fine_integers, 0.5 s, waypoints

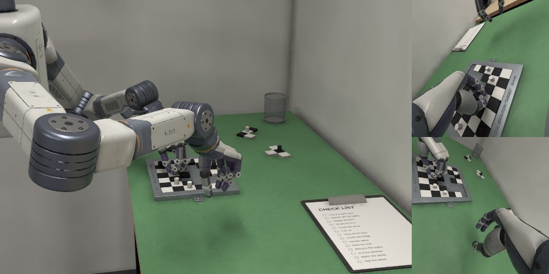R 502 -232 903, 0 0 -100, 75 67 0, 30, tips 15 24 124, 24 70 125, 6 69 125, -10 40 66, -21 39 60. L 443 54 832, -1 -6 -100, -79 62 -3, 5, tips 15 -37 124, 23 -56 125, 6 -58 125, -10 -43 58, -22 -41 53. Base. Camera 265 -1307 1432, 18 92 -35, 98 -20 0
50170,-23174,90304,-12843,-28642,-37,3010,1470,2432,12434,2365,6954,12500,602,6930,12511,-959,3987,6609,-2113,3915,5969,44305,5395,83240,13549,-27933,740,516,1470,-3704,12386,2347,-5616,12470,587,-5825,12535,-1006,-4256,5781,-2173,-4108,5252,0,0,0

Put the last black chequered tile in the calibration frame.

50166,-23166,90317,-12843,-28644,-36,3012,1468,2450,12433,2367,6947,12502,601,6912,12505,-964,3984,6607,-2114,3939,5924,44213,5429,82970,13760,-28411,1413,0,1472,-4000,12288,2361,-5476,12444,583,-5441,12384,-1007,-4163,5826,-2113,-4118,5328,1,-6,0
